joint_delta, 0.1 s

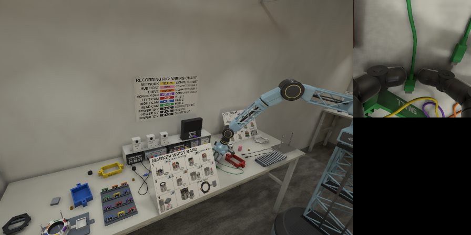R joints 45 74 0 70 2 26 -68, 658 -596 806, 13 -11 -98, 93 36 8, 14, tips 0 -20 158, 30 123 159, 0 17 160, -30 125 156. Torso joints 692. Base. Camera 1479 234 1636, -43 -81 -39, -89 45 5

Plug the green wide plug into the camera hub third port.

R500501500500500498500490t500505500i500502498m500495500r500499501 B500500500
